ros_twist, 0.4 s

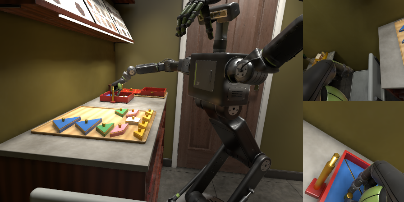R 402 -656 909, 9 6 -99, 83 -55 4, 1, tips 17 36 124, 18 58 125, 7 45 63, -10 43 56, -22 42 51. L 342 253 1276, 0 0 -100, -100 0 0, 96, tips 15 12 123, 21 -106 124, 4 -106 125, -13 -107 122, -28 -104 102. Base. Camera 705 789 1196, -38 -90 -22, -93 38 4

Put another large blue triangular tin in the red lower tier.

right_twist: {linear: {x: 0.002, y: 0.001, z: -0.007}, angular: {x: 0.00, y: 0.00, z: 0.00}}
right_gripper: {position: 0.000}
right_thumb: {thumb_x: 0.000, thumb_y: 0.000, thumb_z: 0.000}
right_index: {index_x: 0.000, index_y: 0.000, index_z: 0.000}
right_middle: {middle_x: 0.000, middle_y: 0.000, middle_z: 0.000}
right_ring: {ring_x: 0.000, ring_y: 0.000, ring_z: 0.000}
right_little: {little_x: 0.000, little_y: 0.000, little_z: 0.000}
left_twist: {linear: {x: 0.000, y: 0.000, z: 0.000}, angular: {x: 0.00, y: 0.00, z: 0.00}}
left_gripper: {position: 0.096}
left_thumb: {thumb_x: 0.000, thumb_y: 0.000, thumb_z: 0.000}
left_index: {index_x: 0.000, index_y: 0.000, index_z: 0.000}
left_middle: {middle_x: 0.000, middle_y: 0.000, middle_z: 0.000}
left_ring: {ring_x: 0.000, ring_y: 0.000, ring_z: 0.000}
left_little: {little_x: 0.000, little_y: 0.000, little_z: 0.000}
cmd_vel: {linear: {x: 0.000, y: 0.000}, angular: {z: 0.000}}
